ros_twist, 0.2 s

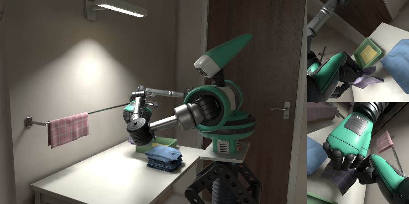R 542 -78 1032, 1 3 -100, 6 100 3, 0, tips 19 50 119, 16 62 126, 4 52 124, -13 51 122, -27 52 109. L 462 -73 1032, 22 -5 -97, 6 100 -4, 0, tips 12 -39 125, 20 -51 126, 2 -49 126, -13 -47 122, -28 -49 109. Base. Camera -242 1321 1414, 42 -90 -15, -91 -42 1

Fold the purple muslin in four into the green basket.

right_twist: {linear: {x: -0.016, y: -0.135, z: -0.005}, angular: {x: 0.00, y: 0.00, z: 0.00}}
right_gripper: {position: 0.000}
right_thumb: {thumb_x: 0.000, thumb_y: 0.000, thumb_z: 0.000}
right_index: {index_x: 0.000, index_y: 0.000, index_z: 0.000}
right_middle: {middle_x: 0.000, middle_y: 0.000, middle_z: 0.000}
right_ring: {ring_x: 0.000, ring_y: 0.000, ring_z: 0.000}
right_little: {little_x: 0.000, little_y: 0.000, little_z: 0.000}
left_twist: {linear: {x: -0.015, y: -0.133, z: -0.009}, angular: {x: 0.00, y: 0.00, z: 0.00}}
left_gripper: {position: 0.000}
left_thumb: {thumb_x: 0.000, thumb_y: 0.000, thumb_z: 0.000}
left_index: {index_x: 0.000, index_y: 0.000, index_z: 0.000}
left_middle: {middle_x: 0.000, middle_y: 0.000, middle_z: 0.000}
left_ring: {ring_x: 0.000, ring_y: 0.000, ring_z: 0.000}
left_little: {little_x: 0.000, little_y: 0.000, little_z: 0.000}
cmd_vel: {linear: {x: 0.000, y: 0.000}, angular: {z: 0.00}}
